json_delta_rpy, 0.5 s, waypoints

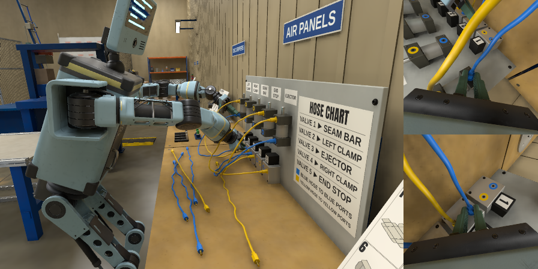R 672 176 57, 64 49 -59, 0 77 64, 14. L 673 348 207, 61 -57 -55, 2 71 -71, 14. Base. Camera 331 -1044 466, 10 96 -26, 99 -11 -3

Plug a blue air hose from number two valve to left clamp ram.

{"right": {"rotation": {"roll": 0.1, "pitch": -0.6, "yaw": -0.3}, "grip": 0.00}, "left": {"position": {"x": -2.0, "y": 0.2, "z": 0.0}, "rotation": {"roll": -0.2, "pitch": -0.3, "yaw": 1.4}, "grip": 0.00}, "base": {"forward": 0.8, "left": 0.0, "turn_left": 0.0}}
